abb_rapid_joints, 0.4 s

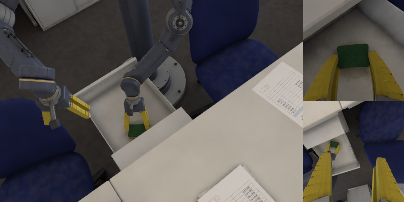R joints 69 27 -69 73 107 -116 75, 703 -203 916, 0 0 -100, 10 -99 0, 110. L joints 35 1 -89 49 11 -56 106, 585 -18 513, 60 0 -80, 0 -100 0, 78. Camera 1138 160 1751, -49 -7 -87, 3 99 -10
T_ROB_R: MoveAbsJ [68.9,26.6,-69.0,72.7,107.5,-116.1,74.7], vmax, fine, tool0;
T_ROB_R: g_MoveTo 110.1;
T_ROB_L: MoveAbsJ [34.5,1.0,-88.6,48.7,11.3,-55.9,105.8], vmax, fine, tool0;
T_ROB_L: g_MoveTo 78.5;

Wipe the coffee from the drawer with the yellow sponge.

T_ROB_L: MoveAbsJ [33.1,7.7,-83.0,74.4,21.0,-79.6,107.4], vmax, fine, tool0;
T_ROB_L: g_MoveTo 77.1;
